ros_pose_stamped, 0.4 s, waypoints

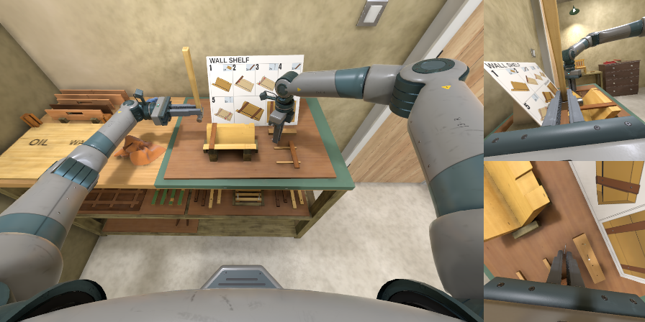R 701 -158 24, 0 0 -100, 82 -57 0, 10. L 729 174 163, 4 -100 0, -100 -4 0, 15. Base. Head 0 52. Camera 132 1 598, 61 0 -79, 0 -100 0
right_pose: {position: {x: 0.7011, y: -0.1578, z: 0.0241}, orientation: {x: 0.886, y: 0.463, z: -0.003, w: 0.001}}
right_gripper: {position: 0.0101}
left_pose: {position: {x: 0.7287, y: 0.1745, z: 0.1629}, orientation: {x: 0.511, y: -0.490, z: 0.511, w: 0.488}}
left_gripper: {position: 0.0148}
base: {forward: 0.0000, left: 0.0000, turn_left: 0.000}
head: {pan: -0.001, tilt: 0.908}

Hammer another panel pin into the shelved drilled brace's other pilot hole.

right_pose: {position: {x: 0.7011, y: -0.1580, z: 0.0227}, orientation: {x: 0.886, y: 0.463, z: -0.003, w: 0.001}}
right_gripper: {position: 0.0021}
left_pose: {position: {x: 0.7290, y: 0.1744, z: 0.1631}, orientation: {x: 0.511, y: -0.489, z: 0.511, w: 0.489}}
left_gripper: {position: 0.0000}
base: {forward: -0.0001, left: -0.0004, turn_left: 0.000}
